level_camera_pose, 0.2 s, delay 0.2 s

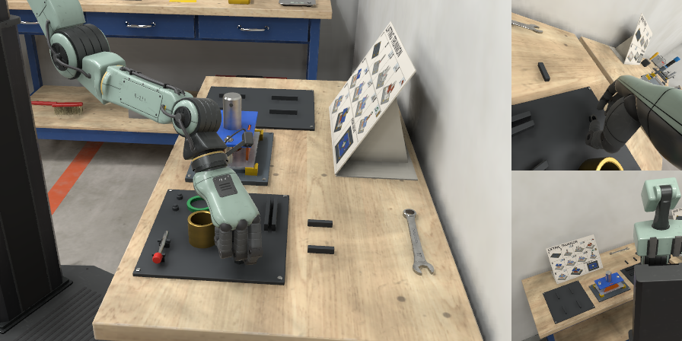R -23 640 861, 1 100 -4, 46 -4 -88, 15, tips 22 32 129, 23 80 130, 8 52 90, -13 48 80. Base. Camera 1512, 1 47 88, 100 -1 0
R494660465501600496546496412015t500500500i500500500m500500500r500500500 B500500500

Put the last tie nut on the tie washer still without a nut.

R494662466502600496546496412015
